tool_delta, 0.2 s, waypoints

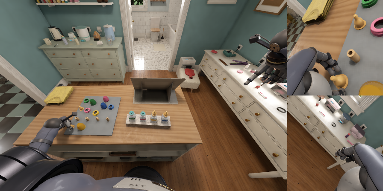R 556 301 370, 0 100 0, 97 0 23, 96, tips 15 -12 123, 21 106 124, 4 106 125, -13 107 122, -28 104 102. L -539 673 309, 0 100 0, 71 0 -70, 35, tips 15 -22 124, 24 -72 125, 7 -72 125, -10 -40 66, -22 -39 59. Base. Camera 706, 0 74 67, 100 0 0

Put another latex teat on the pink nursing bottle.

R500500500t500500500 L500500505500500500501t500500500i500500500m500500500r500500500l500500500 B500500500
